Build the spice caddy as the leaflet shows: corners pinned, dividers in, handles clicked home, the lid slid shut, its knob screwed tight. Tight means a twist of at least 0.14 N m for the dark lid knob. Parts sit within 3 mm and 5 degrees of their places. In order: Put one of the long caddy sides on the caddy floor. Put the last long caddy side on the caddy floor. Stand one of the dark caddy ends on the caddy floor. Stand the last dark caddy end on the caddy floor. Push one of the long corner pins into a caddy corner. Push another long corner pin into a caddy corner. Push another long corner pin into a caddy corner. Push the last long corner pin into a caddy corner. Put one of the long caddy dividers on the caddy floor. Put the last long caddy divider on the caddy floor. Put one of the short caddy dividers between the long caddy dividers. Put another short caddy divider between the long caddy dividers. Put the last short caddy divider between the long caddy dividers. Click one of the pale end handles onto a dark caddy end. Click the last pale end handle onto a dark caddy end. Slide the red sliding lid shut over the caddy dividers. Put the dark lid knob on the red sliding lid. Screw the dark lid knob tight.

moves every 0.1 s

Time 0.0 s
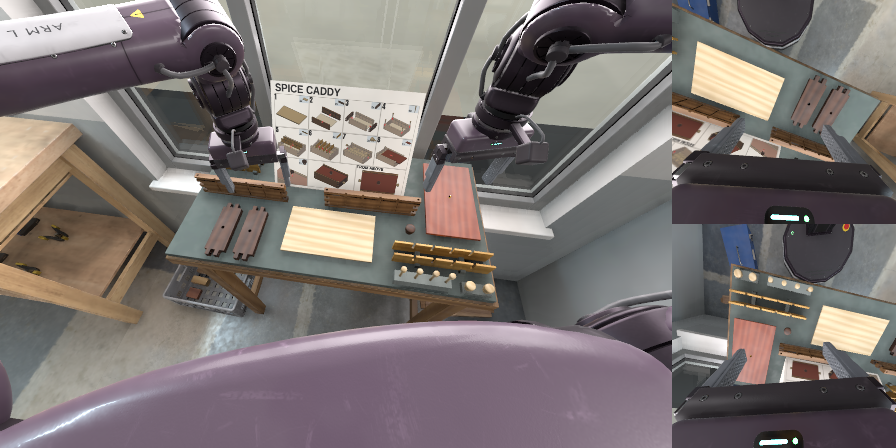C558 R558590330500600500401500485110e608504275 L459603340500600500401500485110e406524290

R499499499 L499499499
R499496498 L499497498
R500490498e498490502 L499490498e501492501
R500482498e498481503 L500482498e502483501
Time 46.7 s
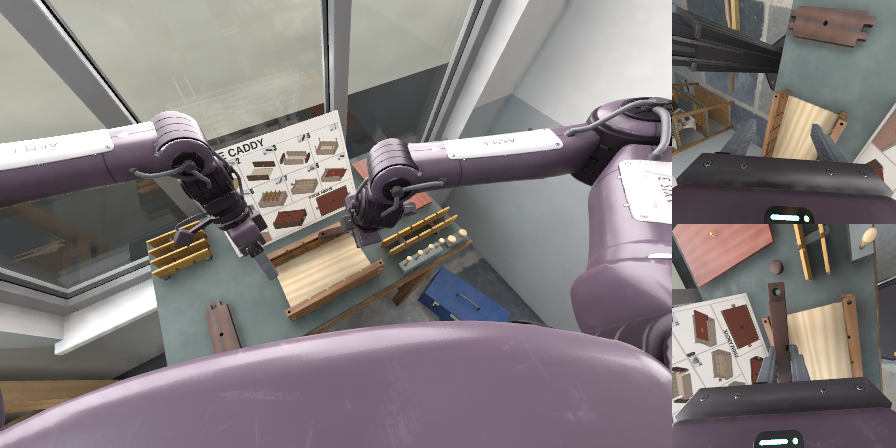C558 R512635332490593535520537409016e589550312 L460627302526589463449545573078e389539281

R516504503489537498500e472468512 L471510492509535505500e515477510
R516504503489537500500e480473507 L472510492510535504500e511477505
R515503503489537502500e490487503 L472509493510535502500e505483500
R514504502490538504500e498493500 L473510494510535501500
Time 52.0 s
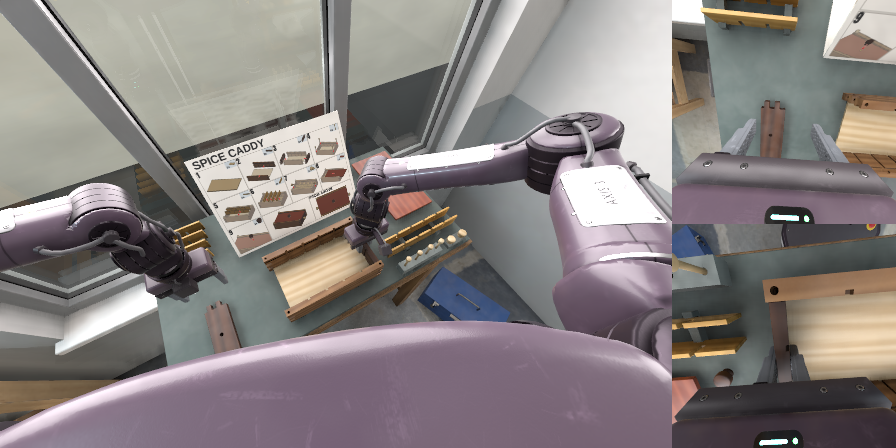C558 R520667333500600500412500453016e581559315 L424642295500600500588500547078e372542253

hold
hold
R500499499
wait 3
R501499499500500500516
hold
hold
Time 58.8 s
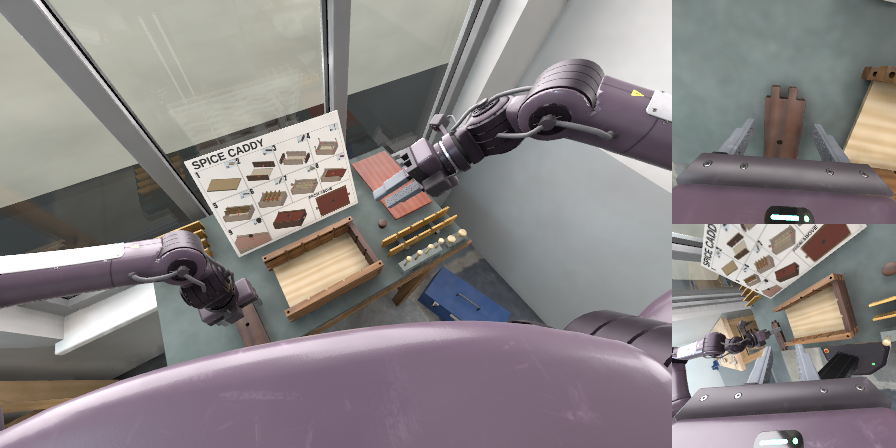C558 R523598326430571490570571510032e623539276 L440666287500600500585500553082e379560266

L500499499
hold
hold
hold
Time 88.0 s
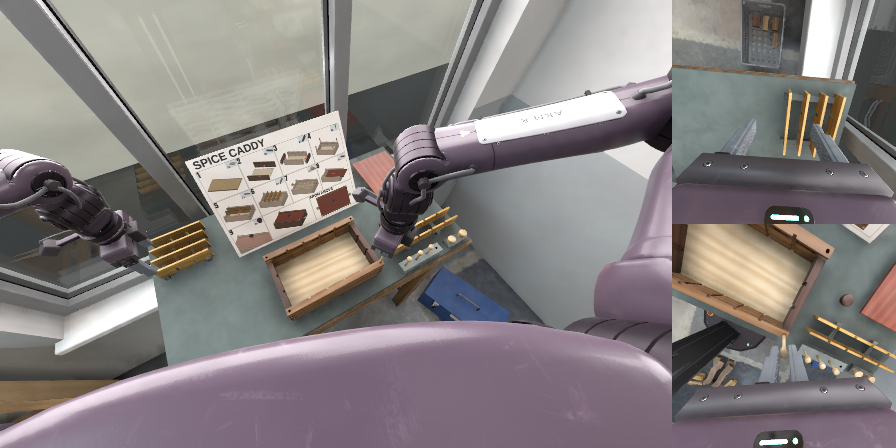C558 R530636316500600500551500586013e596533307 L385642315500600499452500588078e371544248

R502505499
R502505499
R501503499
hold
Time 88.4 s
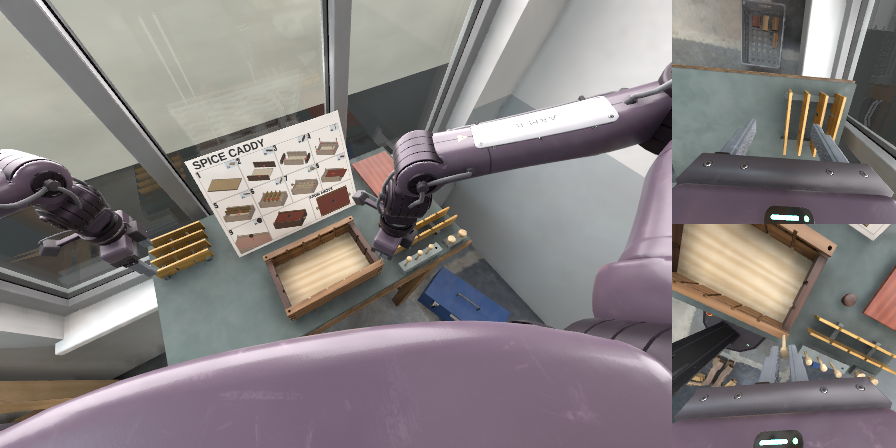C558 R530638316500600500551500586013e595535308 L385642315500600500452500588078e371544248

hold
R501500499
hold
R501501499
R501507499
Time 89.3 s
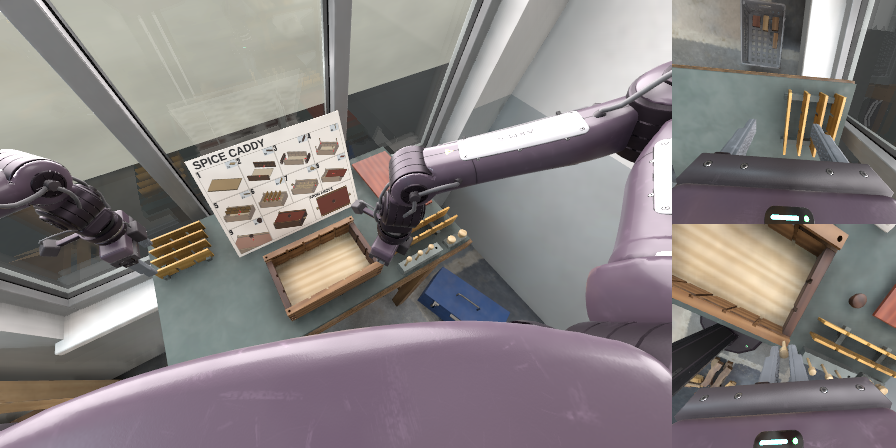C558 R530647316500600500551500586013e594539309 L385642315500600500452500588078e371544248

R501519499
R501516498
R501513499500500500515
R501507499500500500513
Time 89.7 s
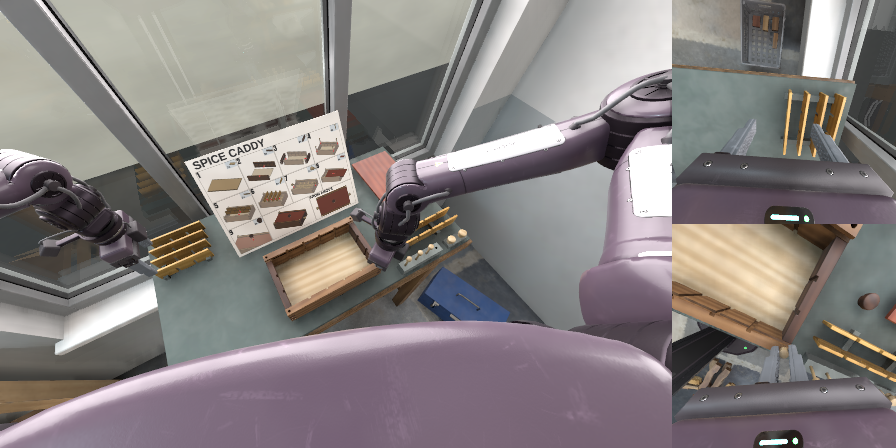C558 R530654316500600500551500586013e592543311 L385642315500600500452500588078e371544248

hold
hold
hold
hold
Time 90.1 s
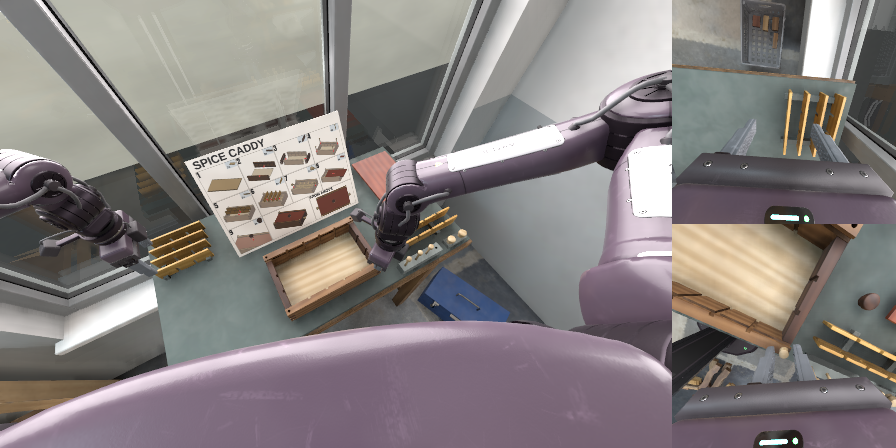C558 R530654316500600500551500586025e592543311 L385642315500600500452500588078e371544248

hold
hold
R501490499
R502479499500501500500
R508472501500503500500
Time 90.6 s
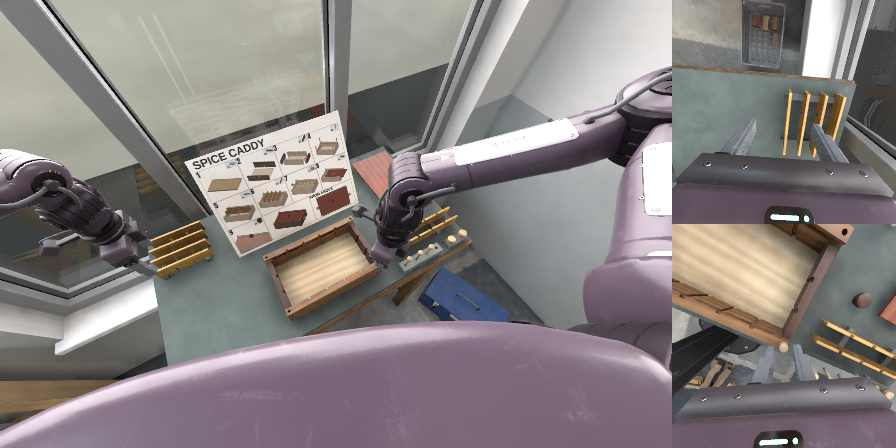C558 R531648316500600500552500585026e593541310 L385642315500600499452500588078e371544248

R518472505500507500504
R535483510500514500500
R550495515500520500500
R558500517500523500500
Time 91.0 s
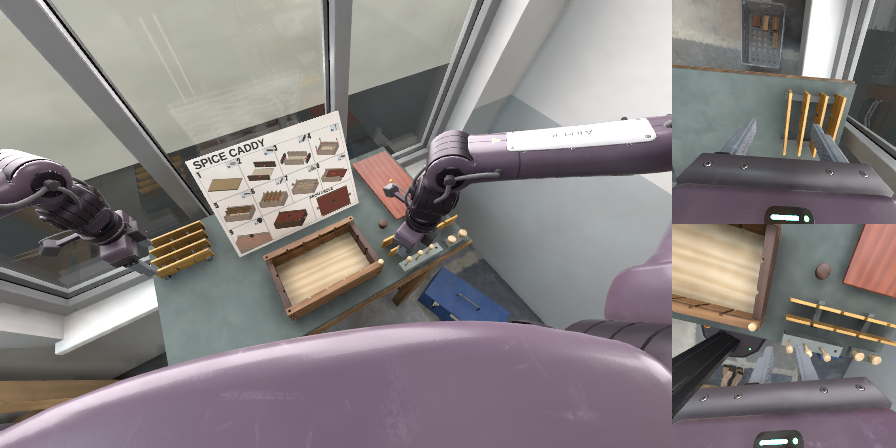C558 R548642322500600500571500570030e607539299 L385642315500600500452500588078e371544248

R558502517500524500500
R547508514500519500500
R533514510500514500500e511512486
R517517505500508499500e503512497
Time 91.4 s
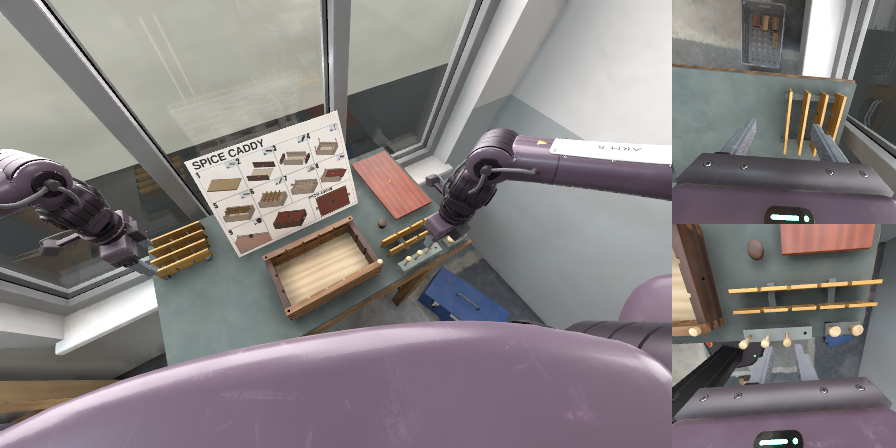C558 R566646328499600499587501549030e617543287 L384642315500600500452500588078e370544248

R506516501e499510503
R501509500e498505503
hold
hold
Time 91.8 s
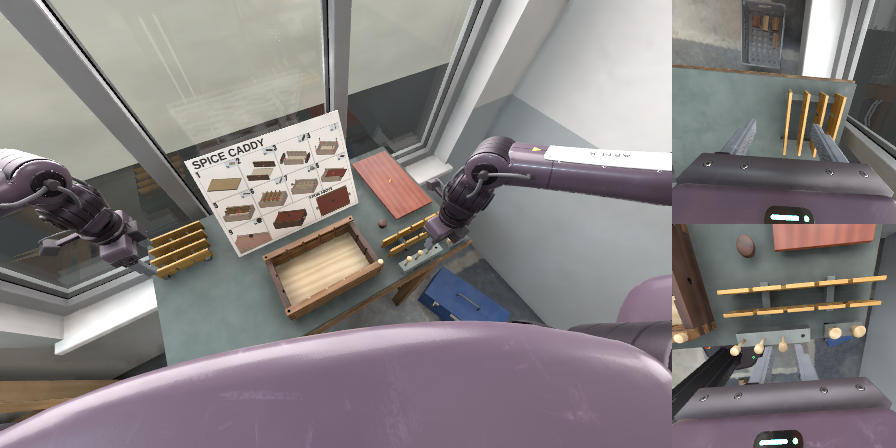C558 R567649328500600500588500548030e618545287 L385641315500600499452500588078e371544248

hold
hold
hold
R499500499
hold
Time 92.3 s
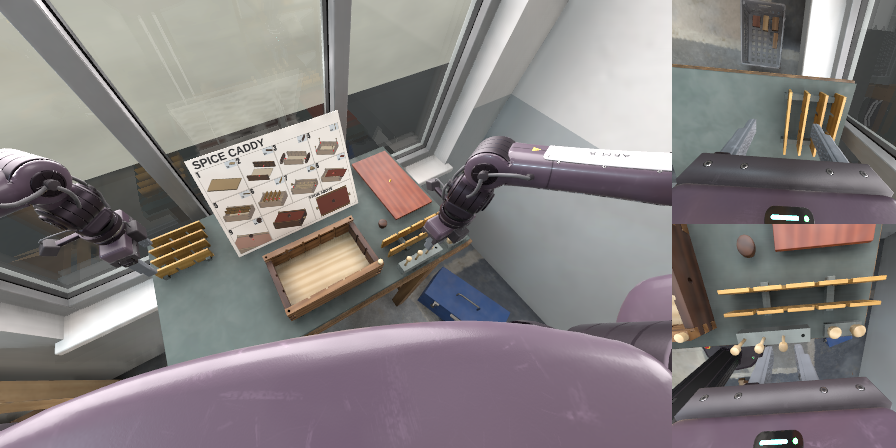C558 R566650328500600500587500548030e617545287 L385641315500600500452500588078e371544248

hold
R500499499
hold
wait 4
R500505499
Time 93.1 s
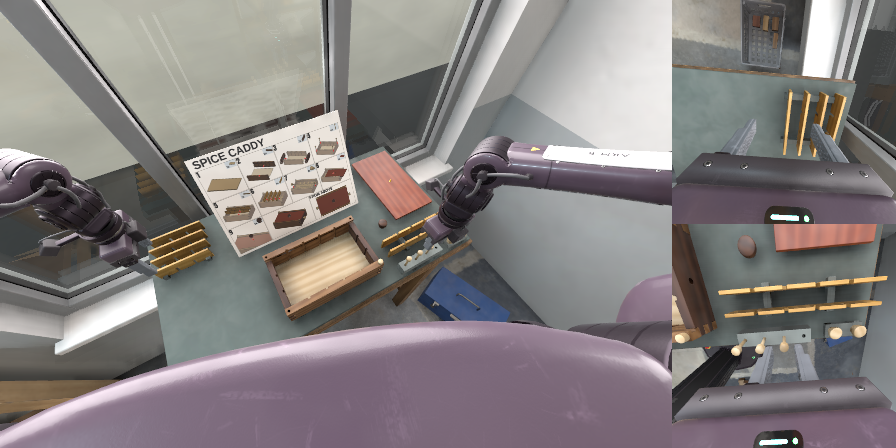C558 R566650328500600500587500548030e617545287 L385641315500600500452500588078e371544248

R501511499
R501511498
R501508499
R500505499
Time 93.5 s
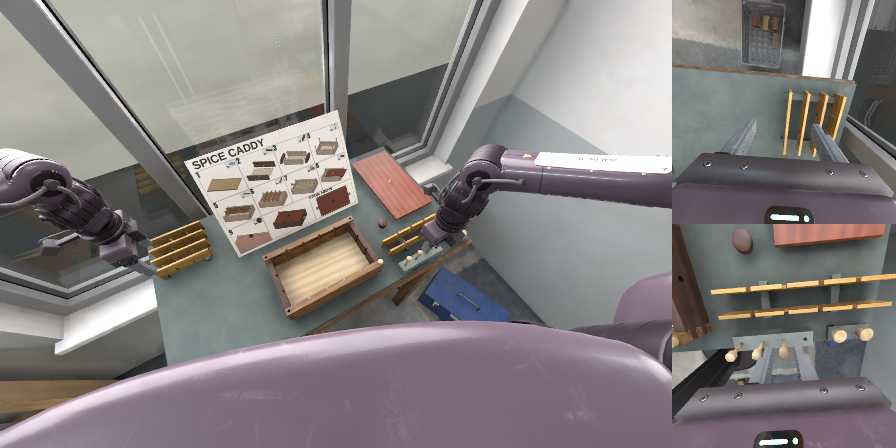C558 R566654328500600500587500548030e616547289 L385641315500600499452500588078e371544248

hold
hold
R500499499500500500470
hold
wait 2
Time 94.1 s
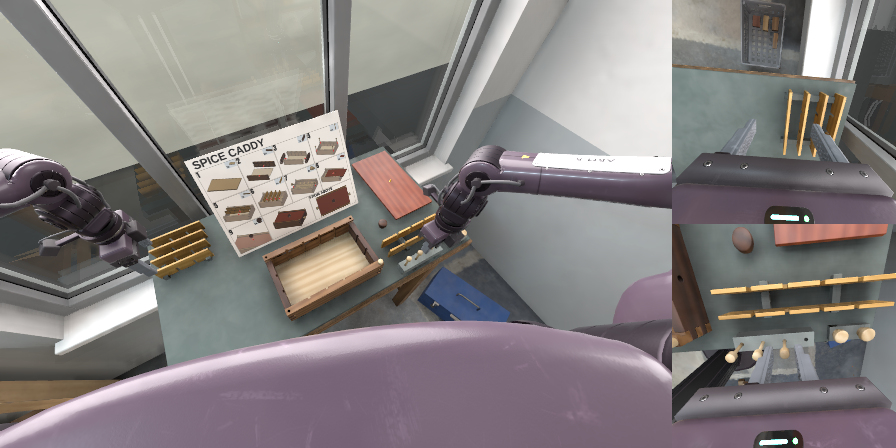C558 R566655328500600499587500548028e616547289 L385641315500600500452500588078e371544248

hold
R501499499
hold
hold
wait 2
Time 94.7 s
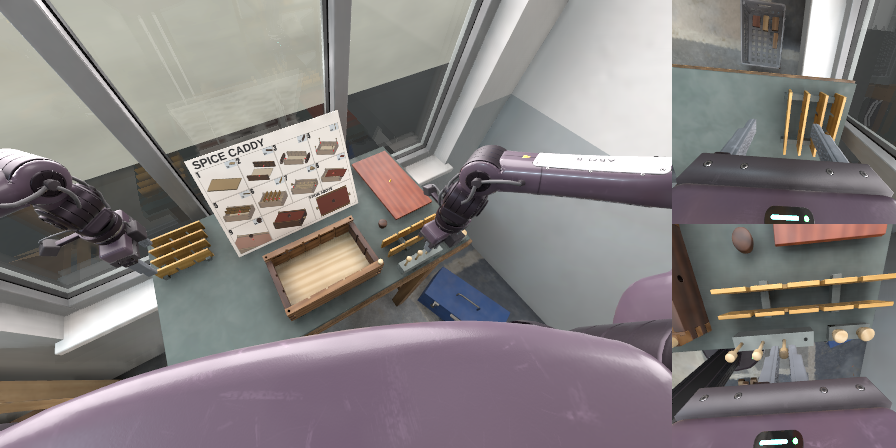C558 R566654328500600499587500548013e616547289 L385641315500600500452500588078e371544248

R500489499
R500478499
R498467500
R493460503
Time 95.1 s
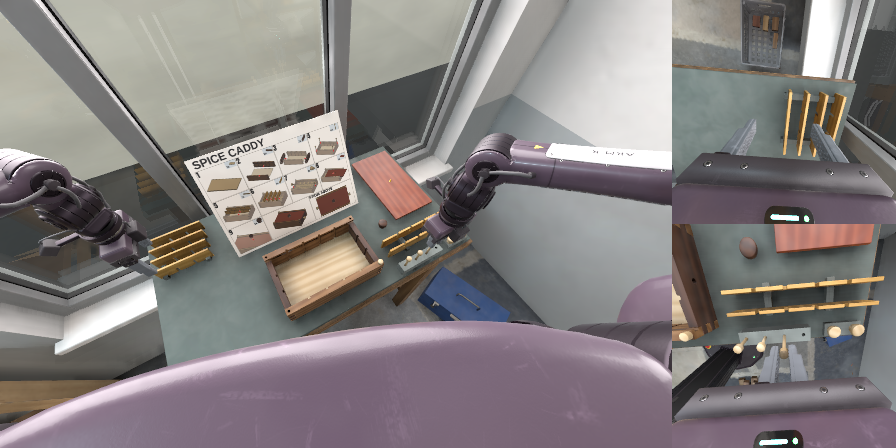C558 R566648328500600500587500548013e618545286 L385641315500600499452500588078e371544248

R480465509
R465475516e476485531
R453487523e462487543
R446496526e456494544
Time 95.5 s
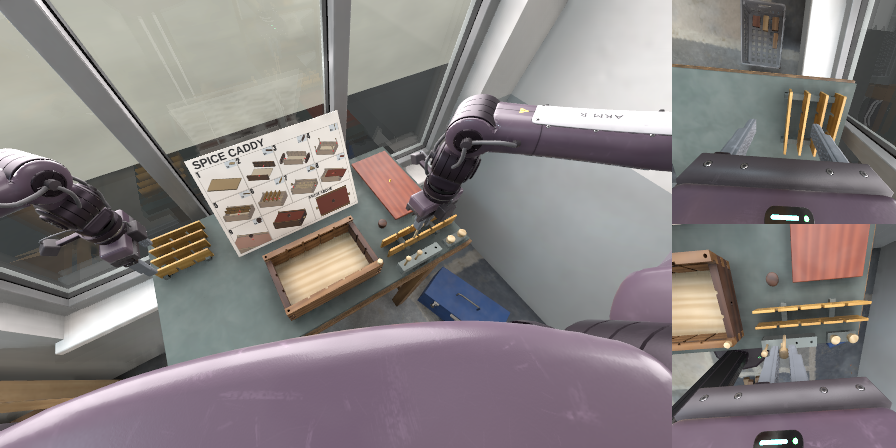C558 R551634335500600499587500548013e608540298 L385642315500600500452500588078e371544249

R443500525e452497540
R445500524
R450499523
R456499520501499501500
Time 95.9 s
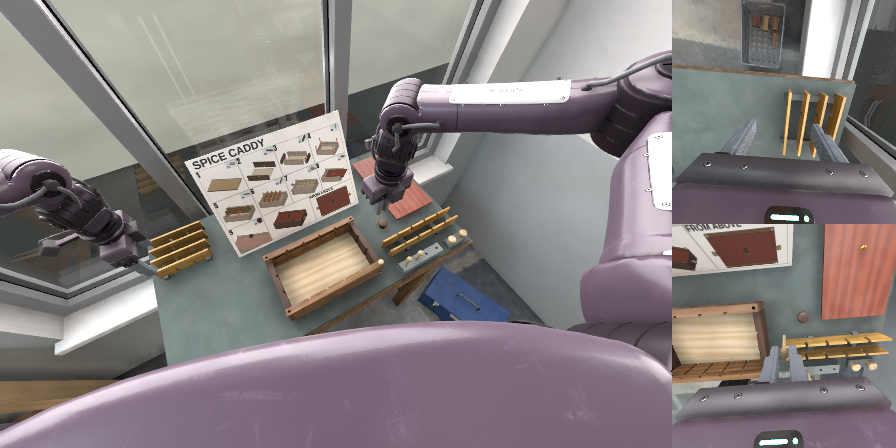C558 R527634347501600499587500548013e587539313 L385642314500600500452500588078e371544247

R469499514
R483499508
R494499503
R499499500
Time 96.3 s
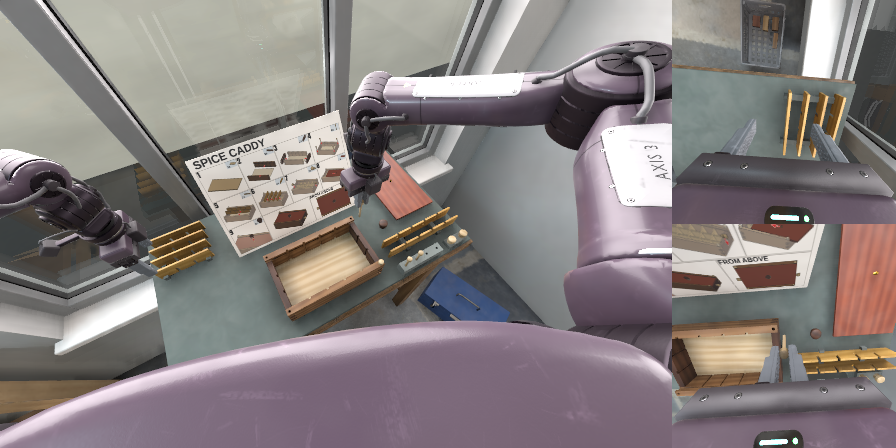C558 R518634351500600500587500549013e578540316 L385642314500600499452500588078e371544247

hold
hold
hold
hold
R502500499
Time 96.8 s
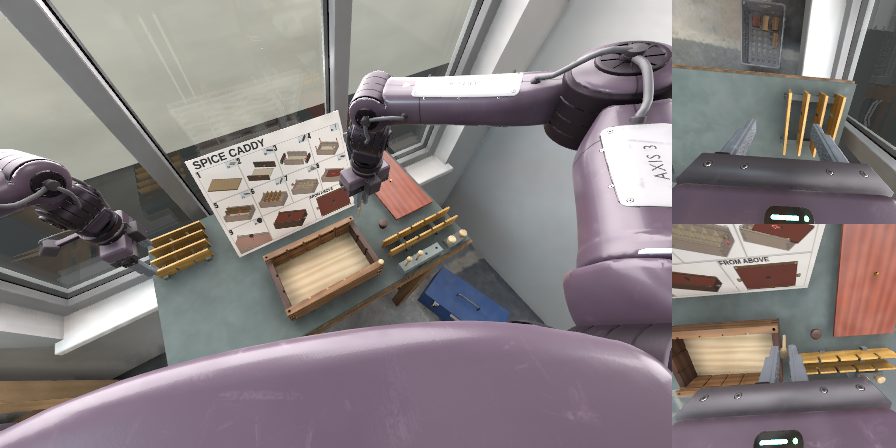C558 R517634351500600500587500549013e578540317 L385642314500600500452500588078e371544248

R503500499
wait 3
R501499499
hold
hold
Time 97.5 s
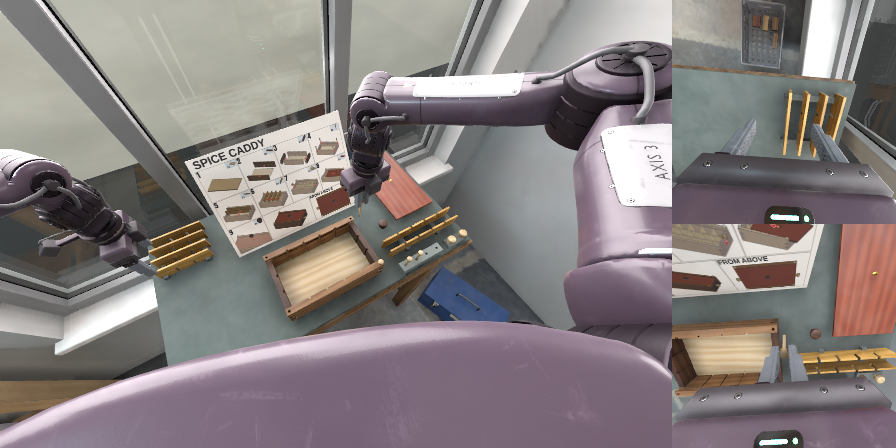C558 R518634351500600500587500549013e578540317 L385642314500600500452500588078e371544248

R495499499
R488500499e484495504
R486500498e482493504
R488500499e485495503
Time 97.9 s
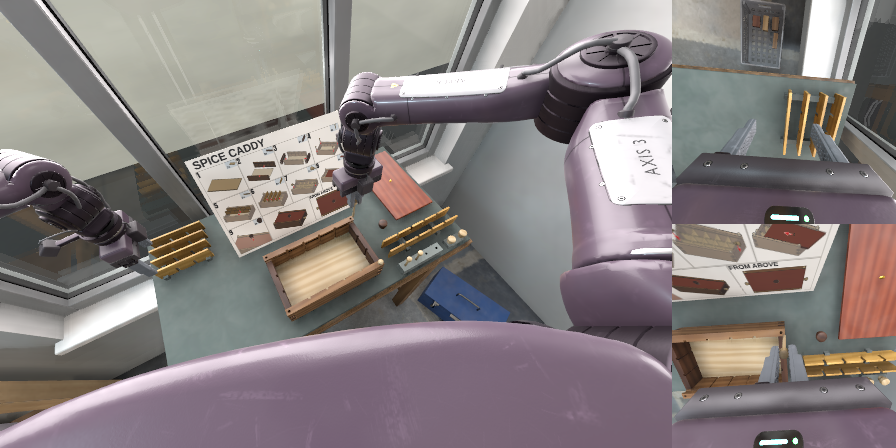C558 R512634351500600500587500549013e574538318 L385642314500600499452500588078e371544248

R494502499
R500504499
R503506499
R502505499
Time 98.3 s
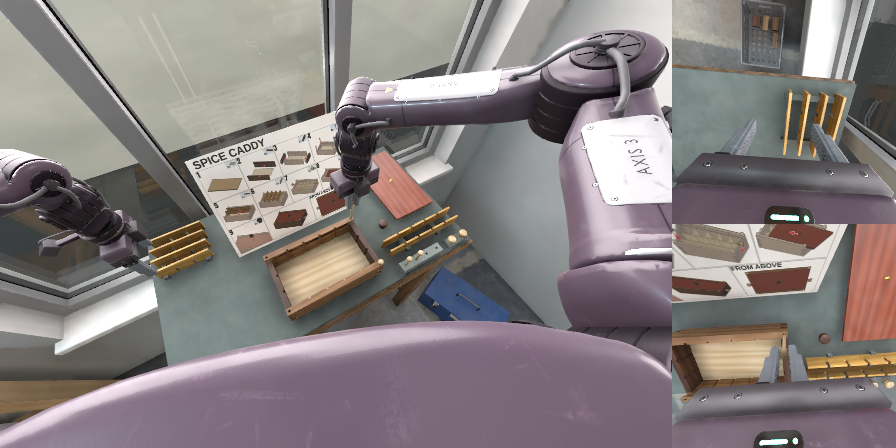C558 R512636351500600500587500549013e572538318 L385642314500600500452500588078e371544248

R501504499
R501503499
hold
hold
hold
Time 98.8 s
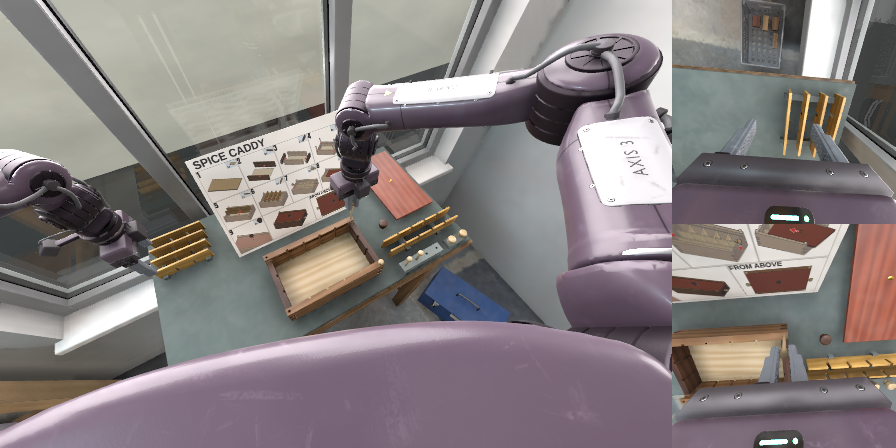C558 R512638351500600500587500549013e572539318 L385642314500600500452500588078e371544248

R501507499
R501514499
R501518499
R501519498
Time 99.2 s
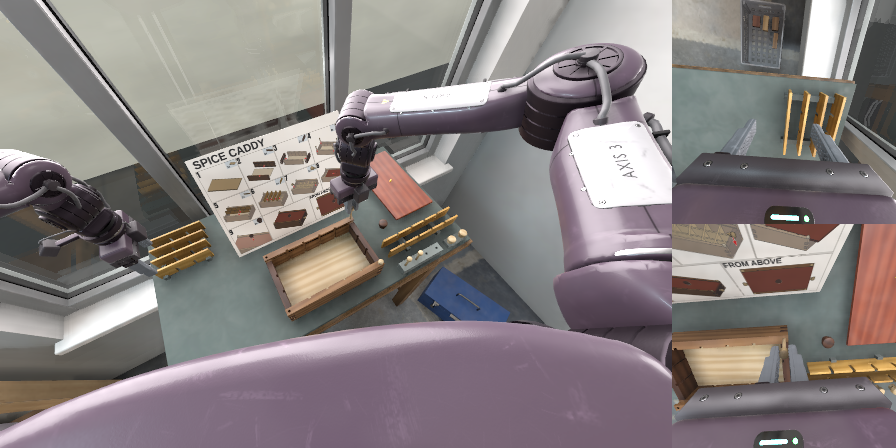C558 R511643351500600499587500549013e570542319 L385642314500600500452500588078e371544248

R501520499
R501519499
R501516499
R502513498500500500514
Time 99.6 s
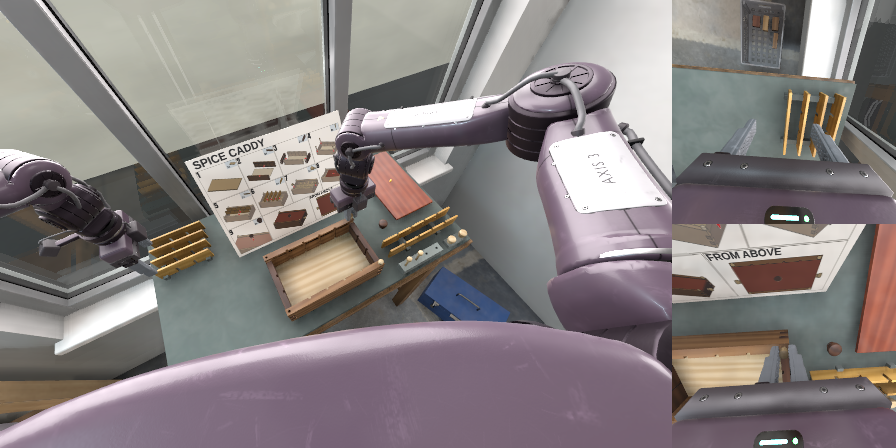C558 R511652351500600500587500549013e569547319 L385642314500600500452500588078e371544247

R502507498
hold
hold
hold
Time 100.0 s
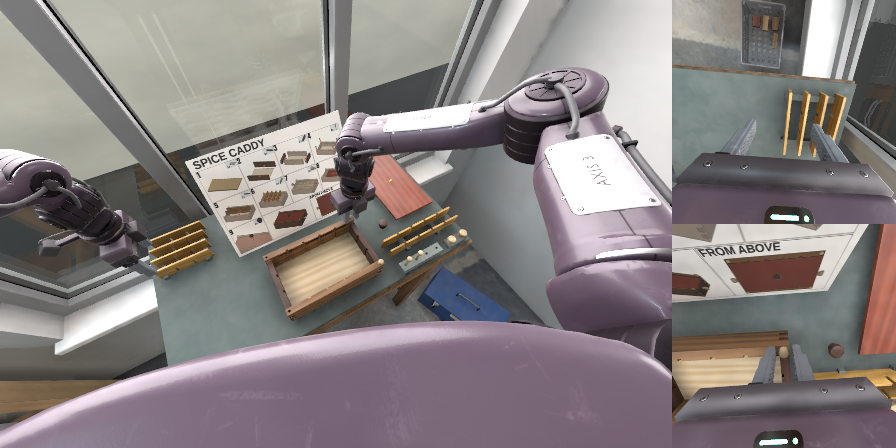C558 R512653351500600499587500549027e568548320 L385642314500600500452500588078e371544248

hold
hold
hold
R501491499
R501482499
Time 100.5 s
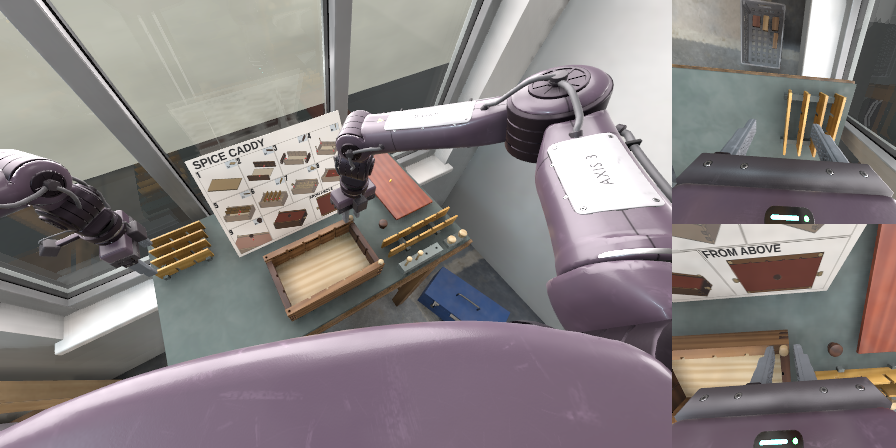C558 R511651351500600500587500549027e569547319 L385642314500600499452500588078e371544248

R505474497500503500500
R511472493500507500503
R522480486500514500500
R535491479500521500500e535495489
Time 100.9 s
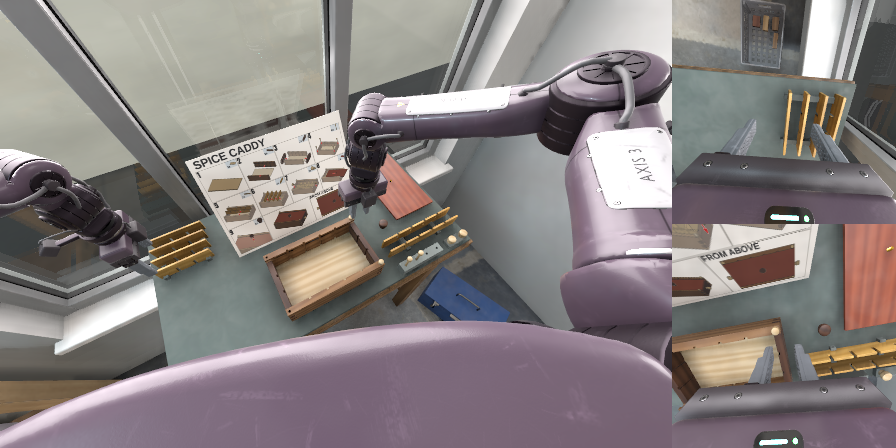C558 R519642347500600500594500534030e577542317 L385642314500600500452500588078e371544247

R544498474500527500500
R549500471500530500500
R550501469500532500500
R550500469500532500500
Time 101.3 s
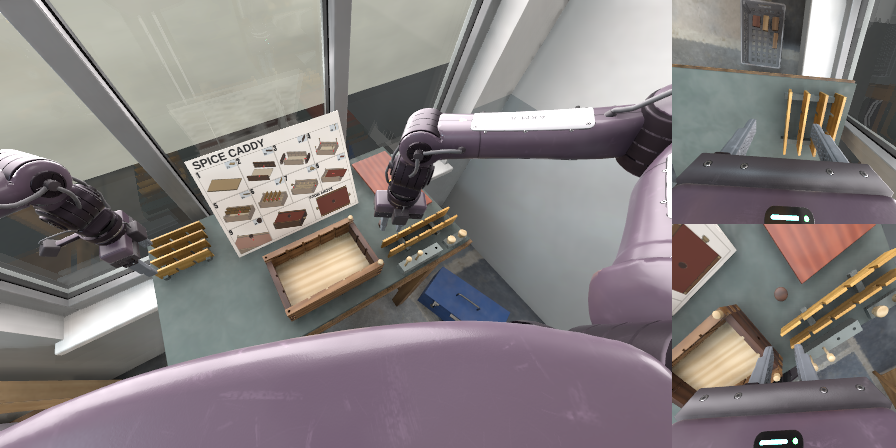C558 R539642334500600500599500488030e598543307 L385642314500600500452500588078e371544248

R548500471500530500500
R544502473500528500500
R534509479499522500500
R522516486499514499500
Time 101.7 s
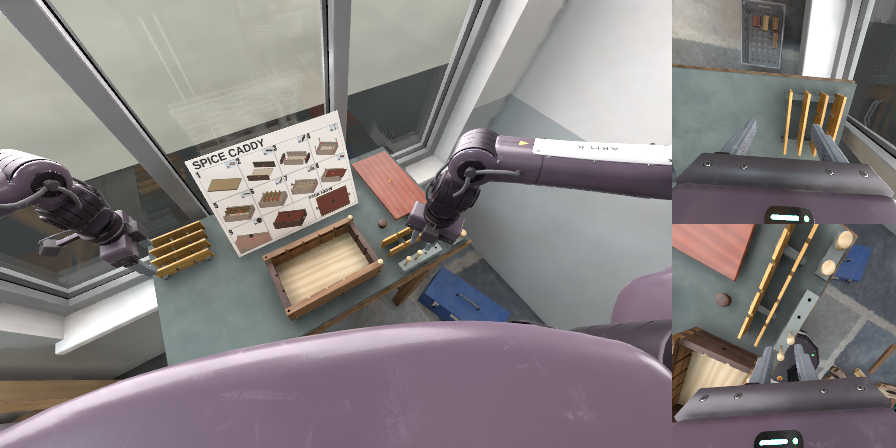C558 R556645324499600500587501451030e615546291 L384641315500600500452500588078e371544248

R511517493500507499500e502504498
R504514498500502500500e498501503
R500507500
hold
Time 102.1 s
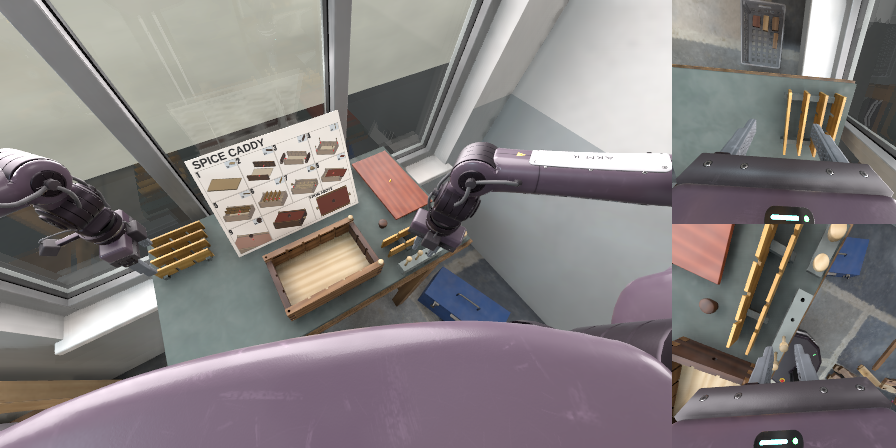C558 R558649323500600500586500448030e616547290 L385641315500600499452500588078e371544248

hold
hold
R501500499
hold
hold
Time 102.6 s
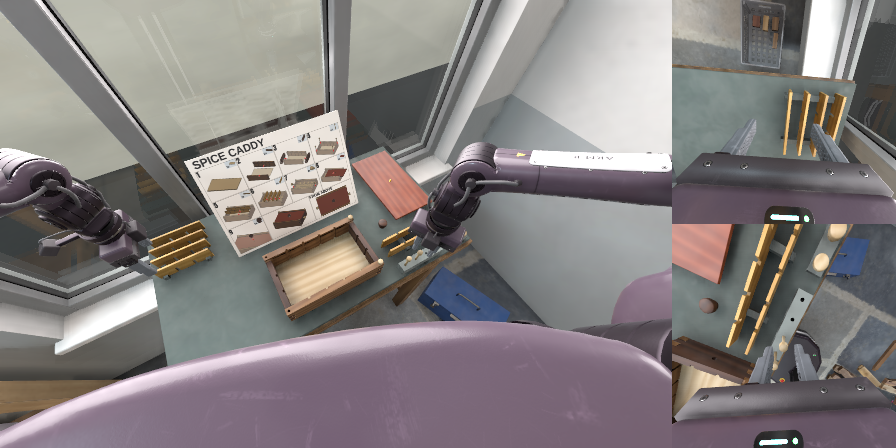C558 R558649323500600500586500448030e615547290 L385641315500600500452500588078e371544248

hold
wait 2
R500505499
R500511499
R501511499
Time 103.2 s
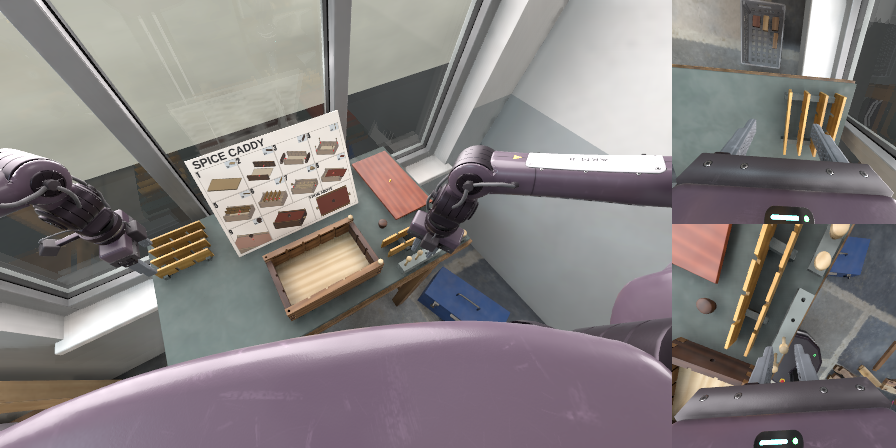C558 R558652323500600500586500448030e615548291 L385641315500600500452500588078e371544248

R501509500
R500505499
R500501498
hold
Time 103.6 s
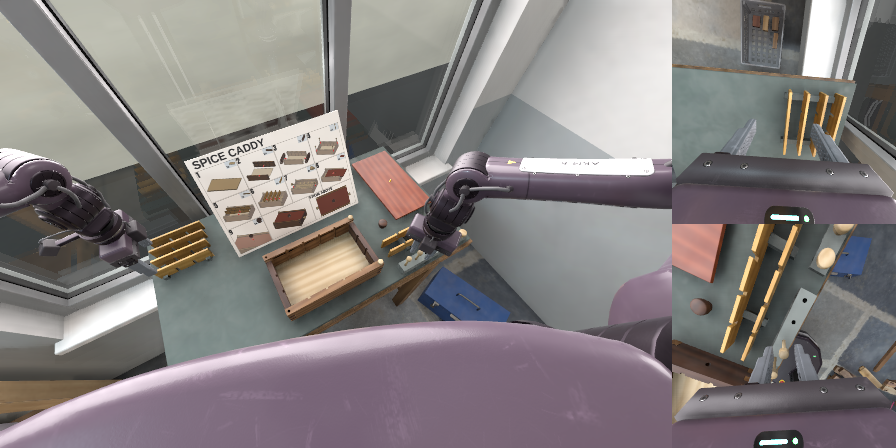C558 R558655323500600500586500448030e614549291 L385641315500600499452500588078e371544248

R501499499500500500470
hold
hold
hold
hold
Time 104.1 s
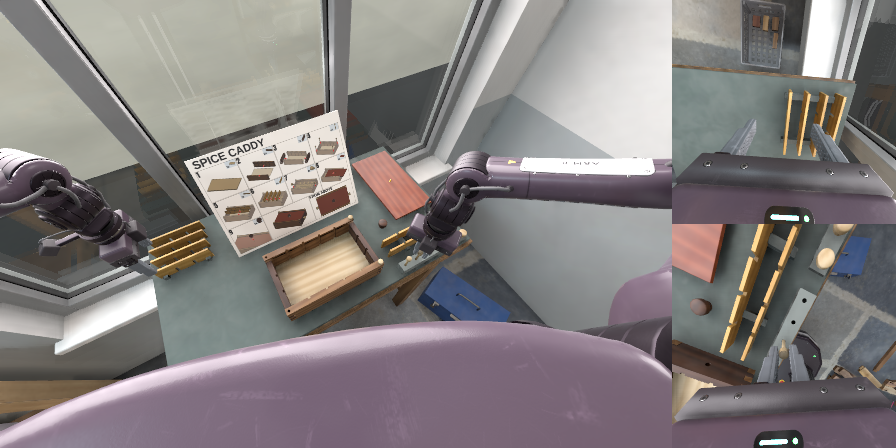C558 R558654323500600500586500448013e614549291 L385641315500600500452500588078e371544248

hold
hold
hold
R500489499
R500477499
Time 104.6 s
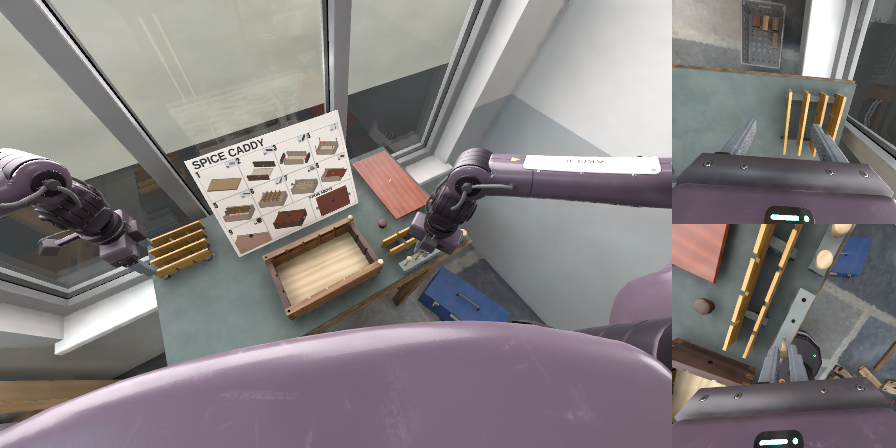C558 R558651323500600500586500448013e615548291 L385641315500600499452500588078e371544248

R499466499
R496458499
R487455499
R477458498e488478514
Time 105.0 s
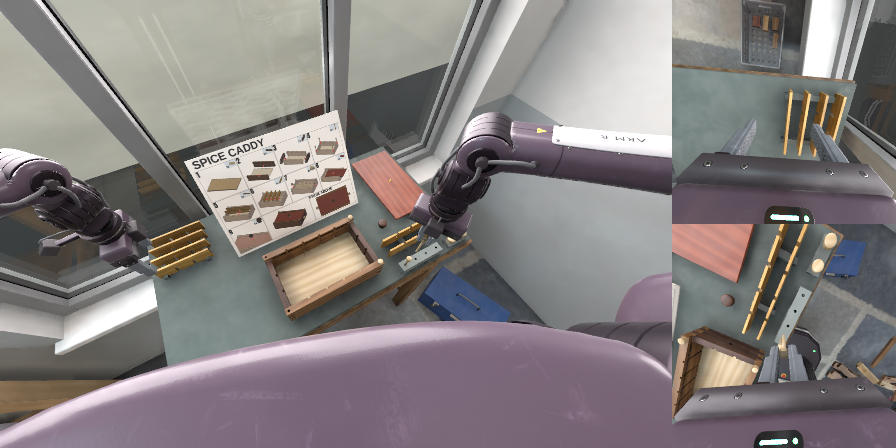C558 R553633323499600500586501448013e616543289 L384641315500600500452500588078e371544248

R463466498e474467527
R451476498e463467535
R443488497e452471538
R439496496e445481537
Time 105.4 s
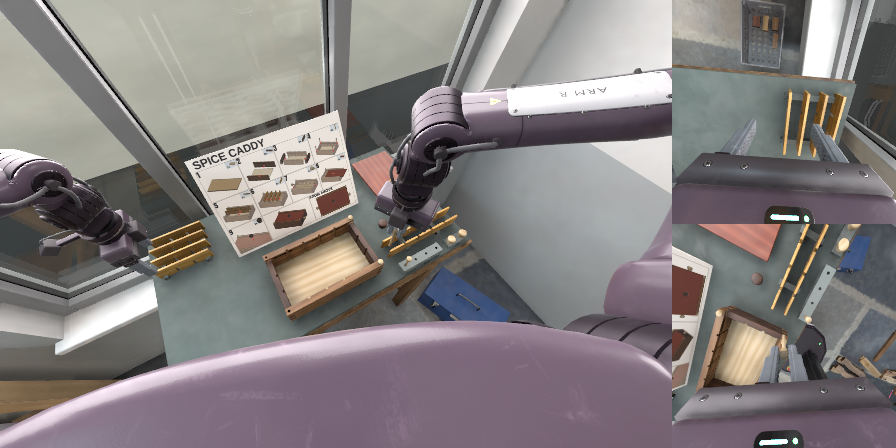C558 R531625322501600500586499448013e601530303 L385642315500600499452500588078e371544248

R438498496e443492533
R438499496e442499528
R438499496e441500522
R438500496
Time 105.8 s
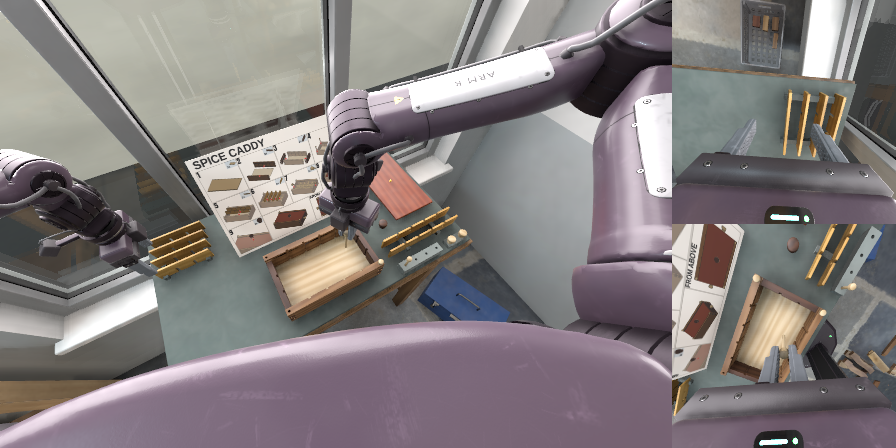C558 R503624321501600500586499448013e575527315 L385642314500600499452500588078e371544248

R438500496
R439499497
R439499497
R439499497e438503493
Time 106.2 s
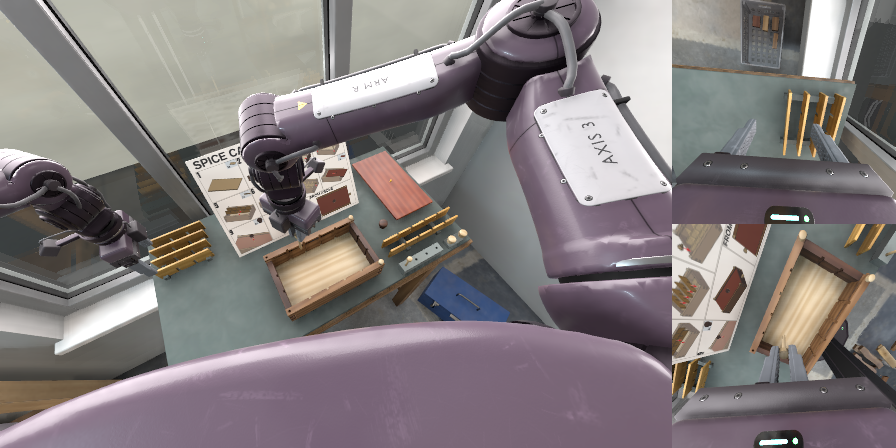C558 R475624320501600499586499448013e548530318 L385642314500600499452500588078e371544248

R440500496
R444501496
R457511497
R472521499
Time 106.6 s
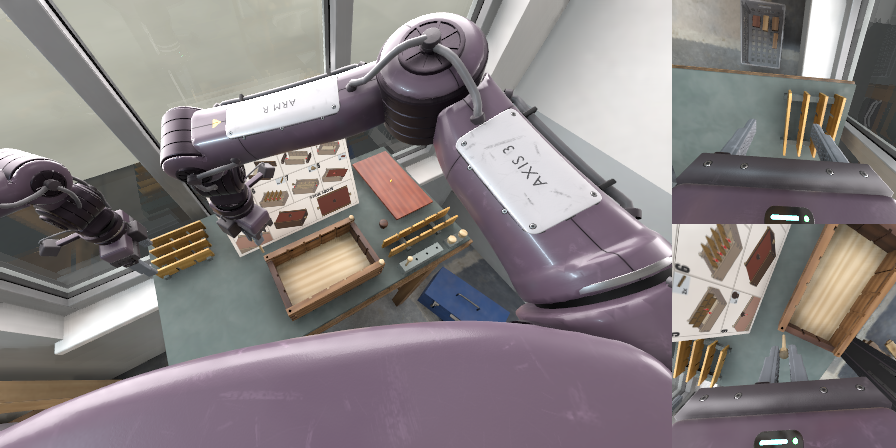C558 R453628319501600499586499448013e524533312 L385642315500600500452500588078e372544248

R488522500
R499517500
R502509500
hold
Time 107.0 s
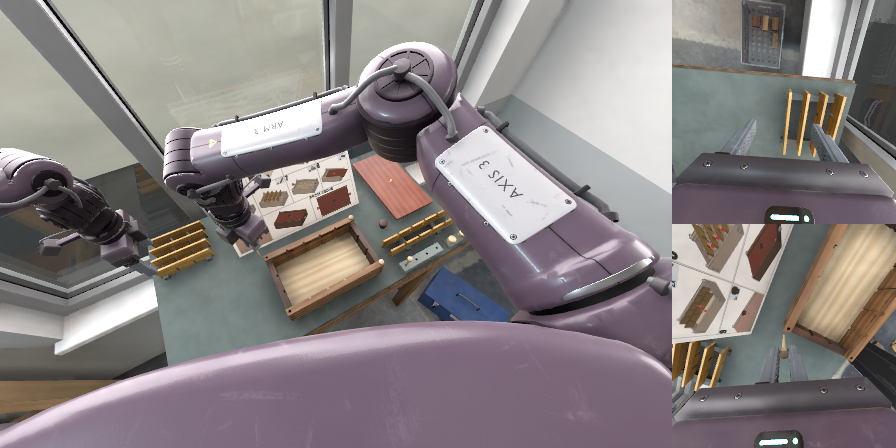C558 R450634320500600500586500448013e520538311 L385641315500600499452500588078e372544248

hold
hold
R502499499
hold
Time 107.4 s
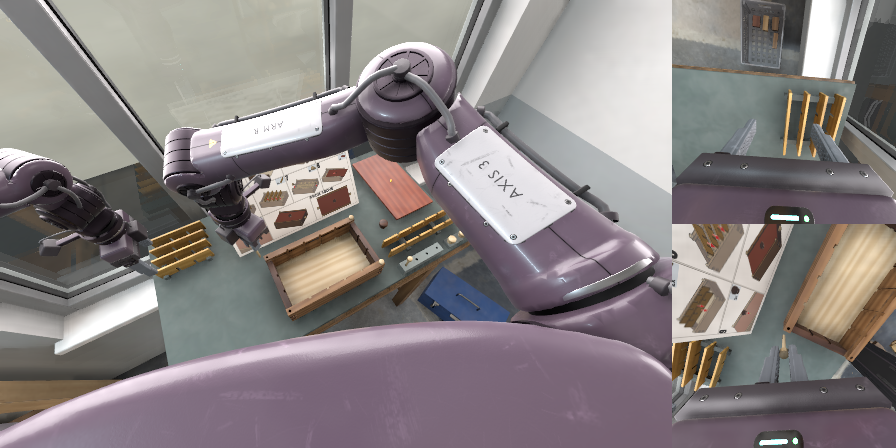C558 R450634320500600500586500448013e520538311 L385642315500600500452500588078e372544248

hold
hold
hold
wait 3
R508500500
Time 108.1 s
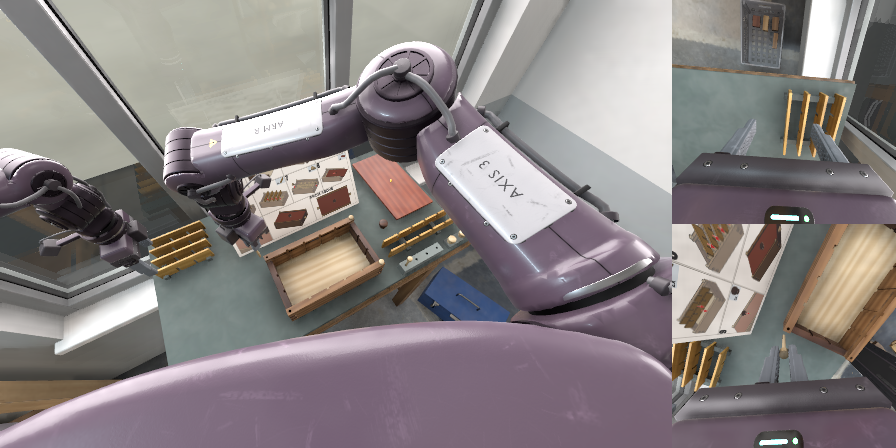C558 R451634320500600500586500448013e520538311 L385642315500600500452500588078e372544248

R514500501
R511502501
R505504500
R501506499
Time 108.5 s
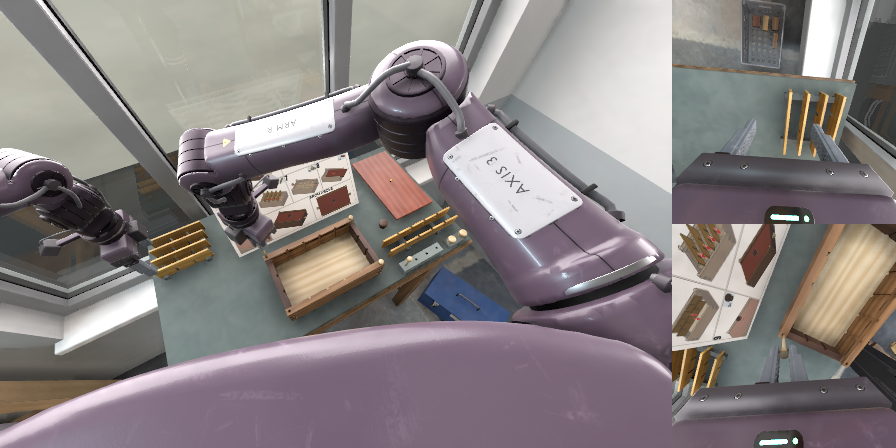C558 R454636320500600500586500448013e523538313 L385641315500600500452500588078e371544248

R500505499
R501504499
R502503499
hold
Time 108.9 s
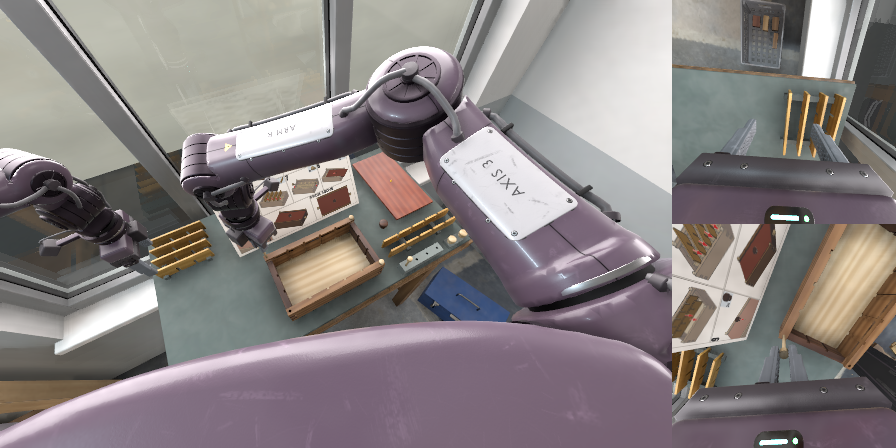C558 R454638320500600500586500448013e523540313 L385642315500600500452500588078e372544248

hold
hold
hold
R501506498
R501514499
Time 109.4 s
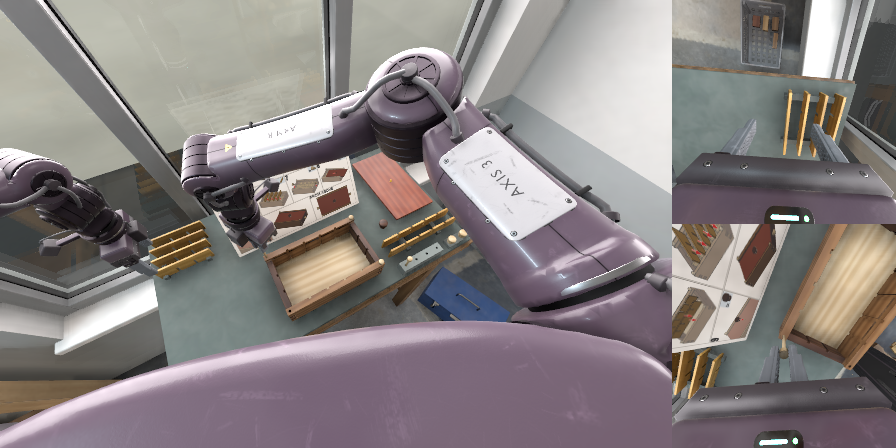C558 R454639320500600500586500448013e522540313 L385642315500600500452500588078e372544248

R501518499
R501519499
R501520499
R501519499
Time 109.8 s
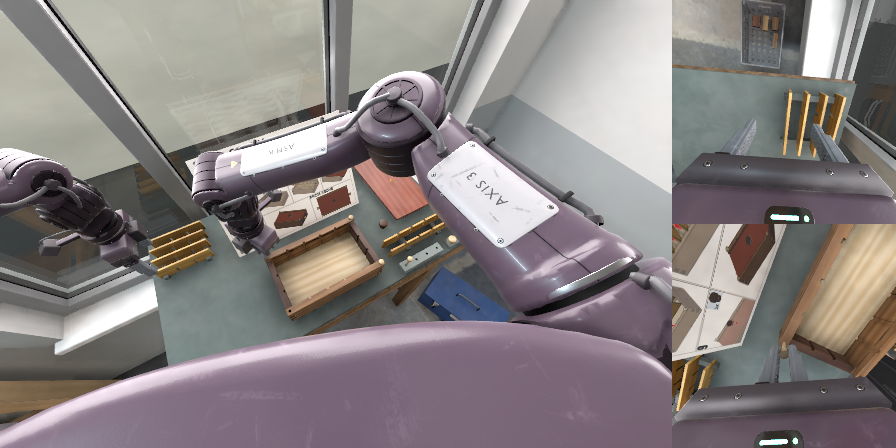C558 R454648320500600500586500448013e520546312 L385642315500600500452500588078e372544248

R501516499
R501512499500500500515
R501506499500500500513
hold
